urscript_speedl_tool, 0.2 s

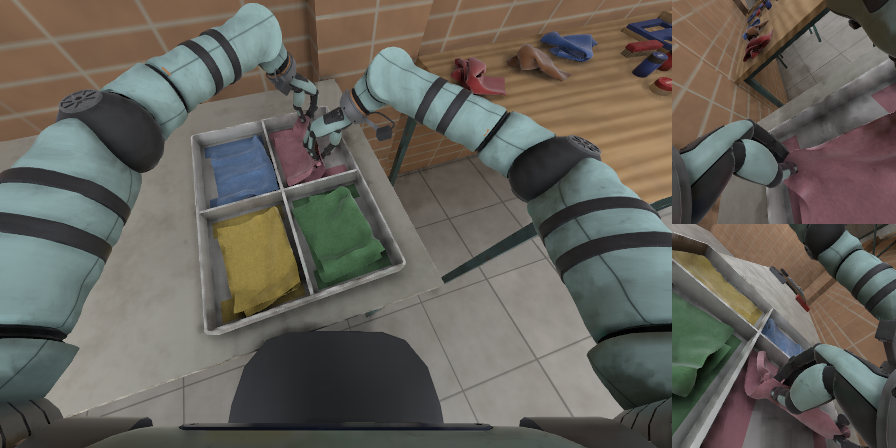R -35 391 381, -18 98 -2, -98 -18 -10, 1, tips 13 35 102, 19 48 104, 4 50 105. L -80 392 508, -13 98 -11, -76 -17 -63, 0, tips 14 -35 103, 15 -49 105, 4 -48 104. Base. Head 0 49. Camera 450, 0 89 46, 100 0 0

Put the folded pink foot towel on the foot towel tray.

speedl(in_tool([-0.012, -0.047, 0.023, 0.19, -0.02, -0.01]), a=5) # right
rq_move(255) # right
set_thumb([0.000, 0.000, 0.000]) # right
set_index([0.000, 0.000, 0.000]) # right
set_middle([0.000, 0.000, 0.000]) # right
speedl(in_tool([0.017, -0.046, 0.020, -0.02, 0.00, 0.00]), a=5) # left
rq_move(255) # left
set_thumb([0.000, 0.000, 0.000]) # left
set_index([0.000, 0.000, 0.000]) # left
set_middle([0.000, 0.000, 0.000]) # left
set_base([0.000, 0.000, 0.00])
set_head([0.00, 0.00])
